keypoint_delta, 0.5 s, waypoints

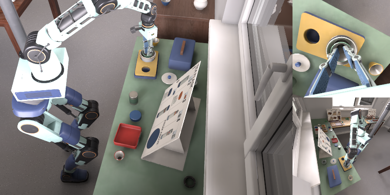R 6 1077 1192, -1 100 -1, -52 1 86, 28. Base. Camera 1152, 0 78 62, 100 0 0

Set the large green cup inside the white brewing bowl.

R499517499499501505504501497 B500500500
